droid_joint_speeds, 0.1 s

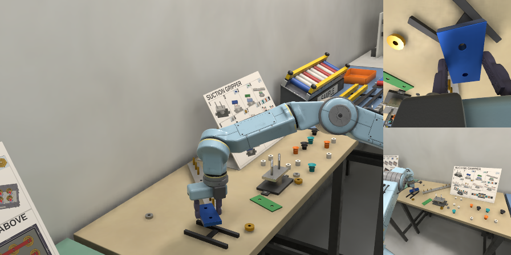R joints -24 62 22 49 -45 85 -122, 645 370 59, 0 0 -100, 66 75 0, 49. Torso joints 498. Base. Camera 28 1300 715, 56 -76 -34, -81 -58 -5

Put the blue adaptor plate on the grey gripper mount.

[0.39, -0.52, 0.00, 0.92, 0.24, -0.49, 0.62, 0.45, 0.000, 0.000, 0.000, 0.00]
